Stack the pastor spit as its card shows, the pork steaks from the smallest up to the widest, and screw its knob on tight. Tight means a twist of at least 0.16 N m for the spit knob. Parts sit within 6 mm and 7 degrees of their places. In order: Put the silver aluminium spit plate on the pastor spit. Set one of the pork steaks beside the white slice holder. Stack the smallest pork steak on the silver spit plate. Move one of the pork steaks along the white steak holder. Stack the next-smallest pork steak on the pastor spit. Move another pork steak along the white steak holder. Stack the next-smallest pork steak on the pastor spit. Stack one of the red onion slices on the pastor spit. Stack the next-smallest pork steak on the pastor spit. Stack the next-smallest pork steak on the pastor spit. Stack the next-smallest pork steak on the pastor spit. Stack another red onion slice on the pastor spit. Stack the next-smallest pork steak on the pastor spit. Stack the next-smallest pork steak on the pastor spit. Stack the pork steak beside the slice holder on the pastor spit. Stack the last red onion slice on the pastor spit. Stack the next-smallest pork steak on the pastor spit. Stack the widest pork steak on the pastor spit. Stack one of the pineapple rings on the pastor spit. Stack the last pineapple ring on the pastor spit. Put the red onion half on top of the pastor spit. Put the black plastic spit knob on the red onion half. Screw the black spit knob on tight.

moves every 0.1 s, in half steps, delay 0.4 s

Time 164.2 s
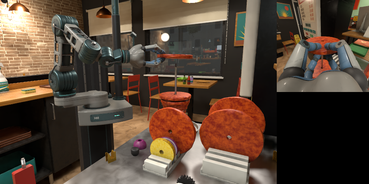C511 R527500475596501528520571432020t500480656i520500656m500519657r481500656e415463475

R499514499501500501500
R496528499500500506500
R497536500
R500536500
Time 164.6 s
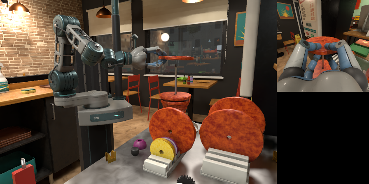C511 R528502476596501529520571432020t500480656i520500656m500519657r481500656e417463474

R500536500
R499542499
R500566500500500500500
R500590500499500501500
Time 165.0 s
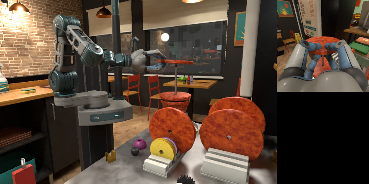C511 R527507476596504529518571432020t500480656i520500656m500519657r481500656e418463473

R500600500499500504500e556554454
R500594500
R499574501
R500552500
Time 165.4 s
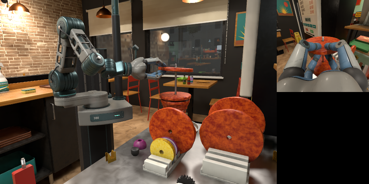C511 R527517476596504529517571432020t500480656i520500656m500519657r481500656e425467467

R499524501
R499506501
hold
hold
